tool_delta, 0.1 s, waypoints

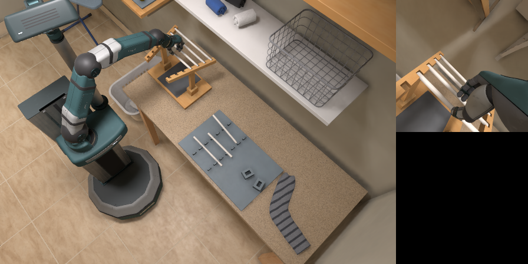R -152 1247 1038, -1 100 1, 70 0 71, 25, tips 15 27 125, 21 67 125, 5 67 126. Base. Camera 1531, -2 91 41, 100 3 0

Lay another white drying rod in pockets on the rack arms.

R500500500500500502501t500500500i500501500m500501500 B529500500
